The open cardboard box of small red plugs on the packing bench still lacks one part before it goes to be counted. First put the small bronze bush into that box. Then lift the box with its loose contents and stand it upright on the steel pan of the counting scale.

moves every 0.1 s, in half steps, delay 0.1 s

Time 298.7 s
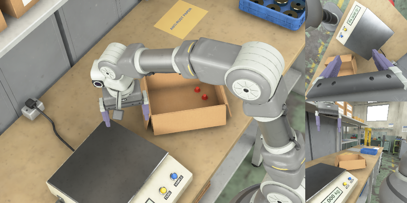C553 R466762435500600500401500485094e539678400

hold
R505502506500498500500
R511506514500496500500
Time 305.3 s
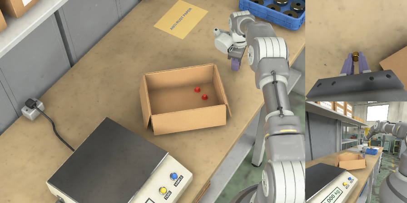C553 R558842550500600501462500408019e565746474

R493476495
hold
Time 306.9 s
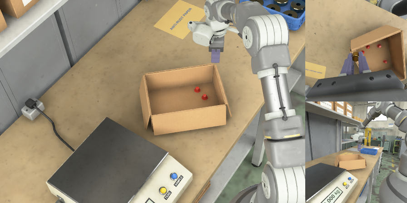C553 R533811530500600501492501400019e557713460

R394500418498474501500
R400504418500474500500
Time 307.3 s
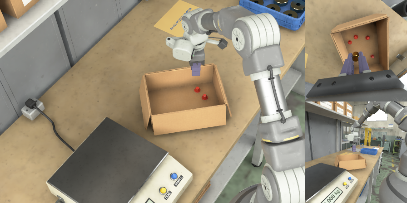C553 R515811516500600501508501400019e549707454

R448530460
R471528480
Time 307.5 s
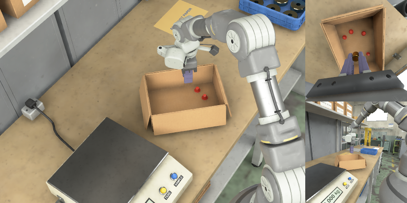C553 R509814511500600501512501401019e546706452

R489518493
R498508497
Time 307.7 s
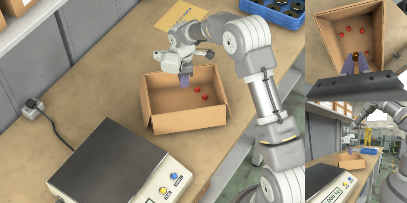C553 R506816510500600501513501401019e544707452

hold
hold
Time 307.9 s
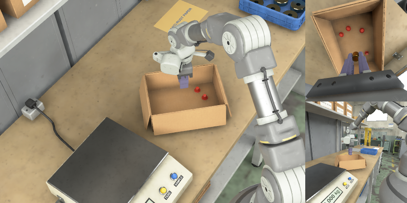C553 R506817509500600501513501401019e544707453

hold
R499512498
R498528497
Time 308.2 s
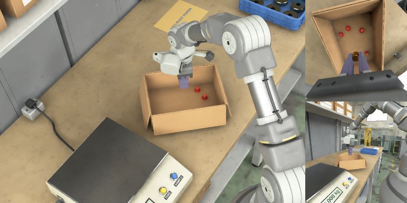C553 R506817509500600501513501401019e544707453

R496558495
R496582495
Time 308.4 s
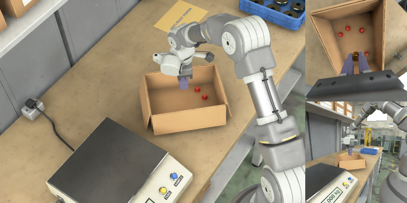C553 R506819509500600500513500401019e543708453

R496602495
R496604498
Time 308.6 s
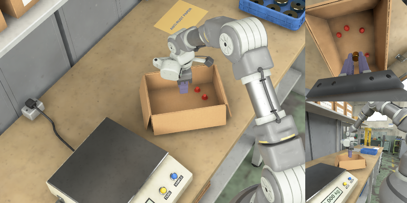C553 R506825509500600500513500401019e542711455

R499588498
R499568498
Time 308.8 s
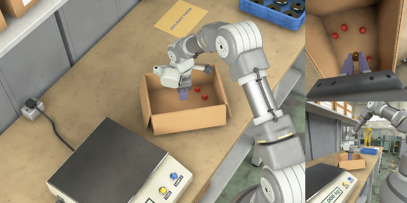C553 R505835508500600500513500401019e540717458

R500548500
R500536500
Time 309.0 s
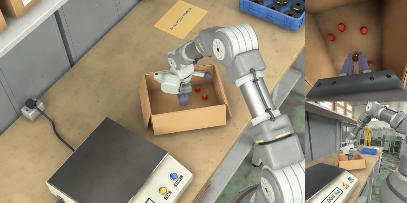C553 R505841508500600500513500401019e539721460

R501522502
hold
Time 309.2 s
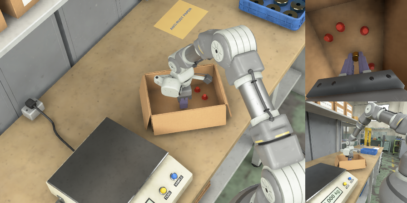C553 R505845509500600500513500401019e538724462

hold
hold
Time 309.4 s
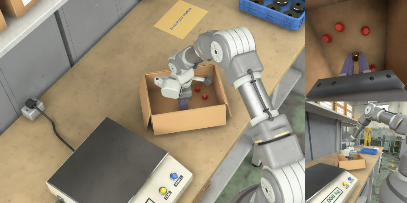C553 R505846509500600500513501401019e538725462

R500498500500500500518
hold
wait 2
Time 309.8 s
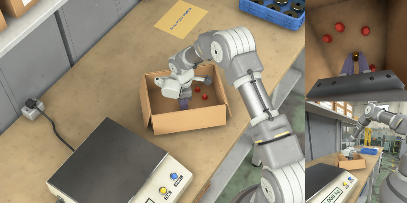C553 R505846509500600501513501401019e538725462

hold
hold
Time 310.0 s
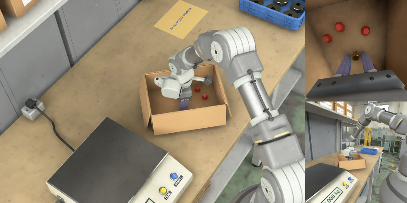C553 R505846509500600501513501401037e538725462

R499498498
R500490497
R500478497497500500500
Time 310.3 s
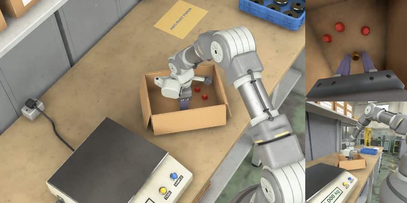C553 R505846509500600501513501401037e538725462

R502454499e504472486
R502432499494500499521
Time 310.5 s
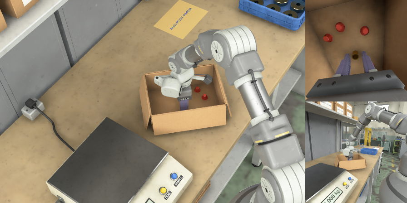C553 R505844508500600500513500401037e538724462

R502408493494500499500
R504396486492500499500
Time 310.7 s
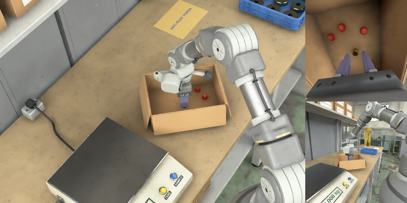C553 R505838508500600499513499401037e539720460

R507394474
R508404458493500498500
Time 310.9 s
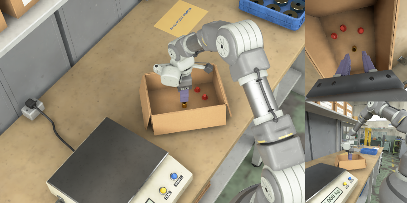C553 R506829507500600497513497401040e541715457

R510430439493500498500
R510458426492500499500
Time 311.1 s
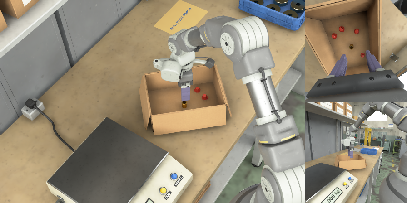C553 R507820503500600495513495401058e543709454

R514486418
R515502419494500499500
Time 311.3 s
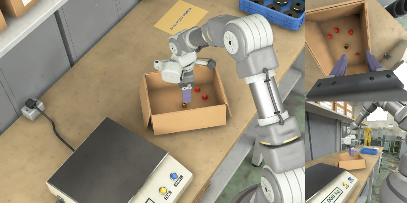C553 R507817497501600493513493401058e544704450

R512514437
R507518461
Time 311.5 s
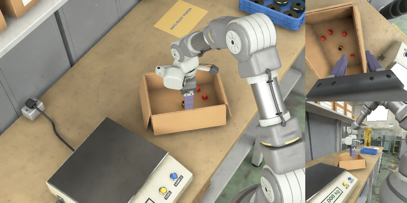C553 R509818490501600492513492401058e545700447

R504514482497500500500
hold
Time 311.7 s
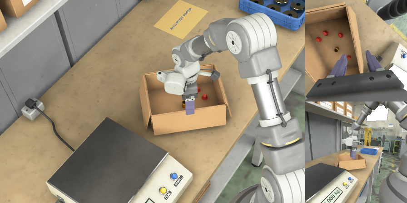C553 R509819487501600492513492401058e545699446

hold
hold
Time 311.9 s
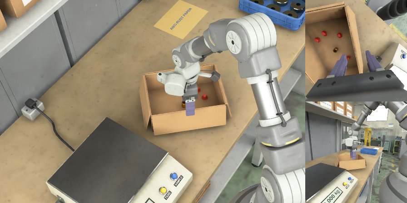C553 R509820486501600491513491401058e545700446

hold
R500508500
R502520499
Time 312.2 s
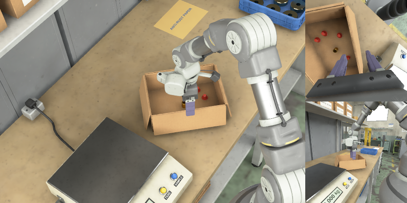C553 R509820486501600491513491401058e545700446

R500542497
R501558494
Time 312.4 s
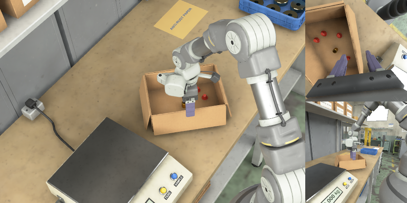C553 R509822486501600491513491401058e545700447

R499564493
R502562493
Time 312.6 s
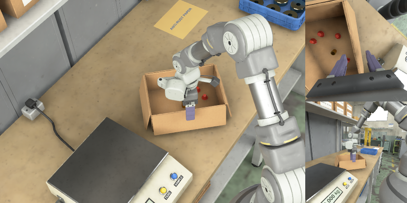C553 R509827486501600491513490401058e543703449

R501550494
R500536497
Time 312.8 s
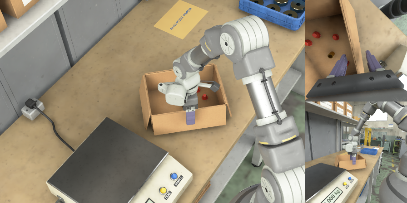C553 R510833485501600491513491401058e542706451

R500520497
hold
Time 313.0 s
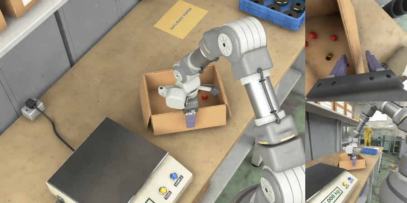C553 R510836485501600491513491401058e541708453

hold
R500500500
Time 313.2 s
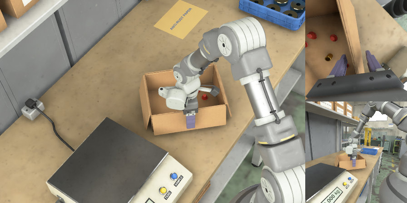C553 R510836485501600491513491401058e541709453

hold
R500500500500500500460
R500500500500500500460
R500500500500500500460
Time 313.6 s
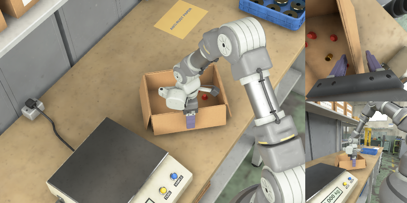C553 R510837485501600491513491401058e541709453

hold
R500498500500500500463
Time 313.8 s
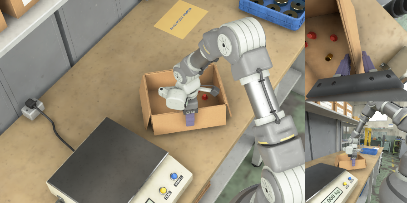C553 R510837485501600491513491401026e541709453

hold
hold
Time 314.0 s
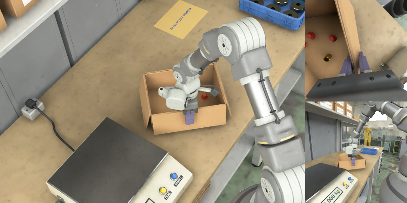C553 R510837485501600491513491401021e541709453

hold
hold
hold
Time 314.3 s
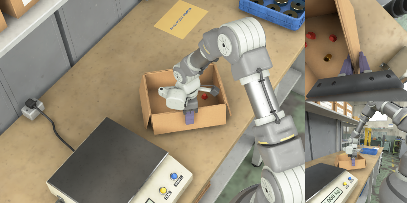C553 R510837485501600491513491401021e541709453

hold
R500490500
R500478500
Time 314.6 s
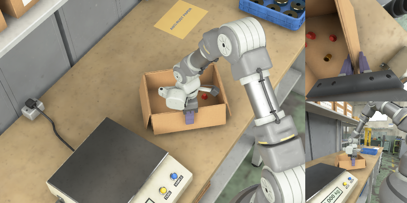C553 R510837485501600491513491401021e541709453

R500460500
R500448500
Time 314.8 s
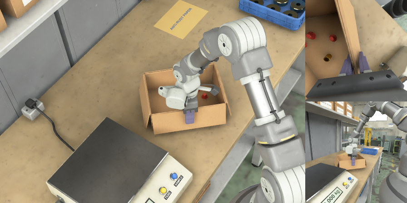C553 R510835485501600490513490401021e541708453

R500450500
R498460501
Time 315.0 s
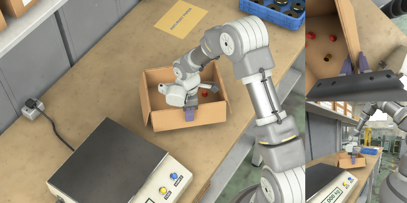C553 R510831485501600490513490401021e542706451

hold
R498488501
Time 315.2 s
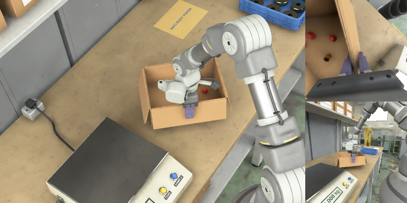C553 R510827485501600490513490401021e543704449

hold
hold
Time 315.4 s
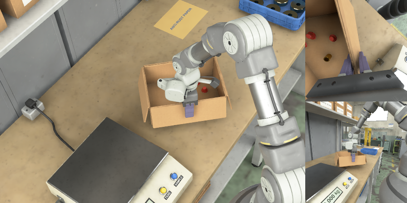C553 R509826485501600490513490401021e543703449

hold
R500490500502498499500
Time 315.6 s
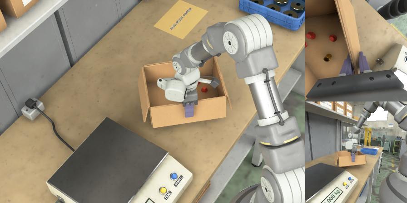C553 R509826485501600490513490401021e543703449

R499478498503494500500
R498458494503488500500
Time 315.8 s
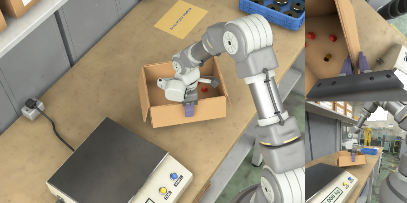C553 R509825485501600490513490401021e543703449

R494440487502484499500
R484422470500478500500
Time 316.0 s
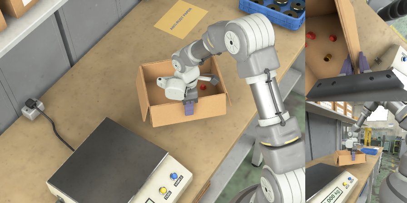C553 R509822485501600491517491402021e544701447

R470416452500472500500
R453426430500468500500
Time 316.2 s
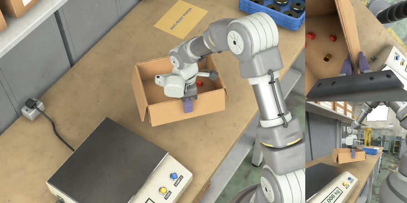C553 R508815482502600491524491403021e545697444

R437442414502466499500
R427462405500464500500
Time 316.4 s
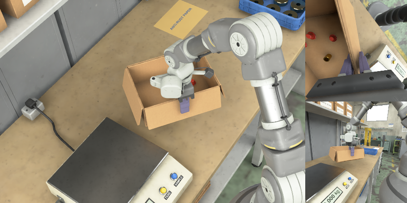C553 R503809476503600492533491406021e546693439

R425474401500464500500
R426486400500464500500
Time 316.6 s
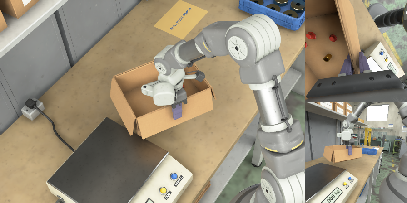C553 R497806468504600492543491410021e543690434

R428492399500466500500
R428498396500466500500
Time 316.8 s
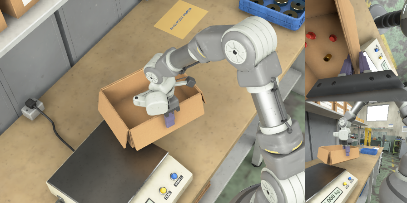C553 R491804459505600493553491416021e541689431

R427500395500466500500
R427500397501464502500
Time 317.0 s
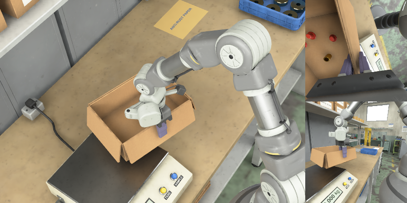C553 R484804450506600493561491422021e538689428

R428502399500464503500
R432504408500468503500
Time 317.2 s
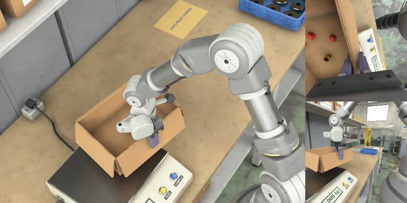C553 R478805441507600494570491429021e534689426

R437508417498472501500
R447512430500480500500
